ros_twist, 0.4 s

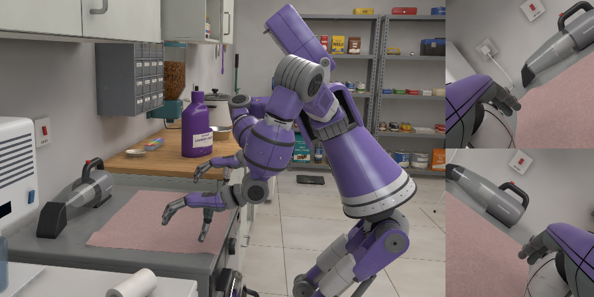R 451 57 47, 42 5 -91, 90 10 42, 88, tips 15 -5 125, 21 98 126, 4 99 125, -13 99 122. L 442 455 49, 46 3 -89, -89 -7 -46, 88, tips 14 5 124, 21 -98 126, 4 -98 125, -12 -99 121. Camera 176 1543 502, 15 -97 -21, -99 -16 2

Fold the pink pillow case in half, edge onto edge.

right_twist: {linear: {x: -0.001, y: -0.001, z: -0.019}, angular: {x: 0.00, y: 0.00, z: 0.00}}
right_gripper: {position: 0.088}
right_thumb: {thumb_x: 0.000, thumb_y: 0.000, thumb_z: 0.000}
right_index: {index_x: 0.000, index_y: 0.000, index_z: 0.000}
right_middle: {middle_x: 0.000, middle_y: 0.000, middle_z: 0.000}
right_ring: {ring_x: 0.000, ring_y: 0.000, ring_z: 0.000}
left_twist: {linear: {x: -0.004, y: 0.000, z: -0.020}, angular: {x: 0.00, y: 0.00, z: 0.00}}
left_gripper: {position: 0.088}
left_thumb: {thumb_x: 0.000, thumb_y: 0.000, thumb_z: 0.000}
left_index: {index_x: 0.000, index_y: 0.000, index_z: 0.000}
left_middle: {middle_x: 0.000, middle_y: 0.000, middle_z: 0.000}
left_ring: {ring_x: 0.000, ring_y: 0.000, ring_z: 0.000}
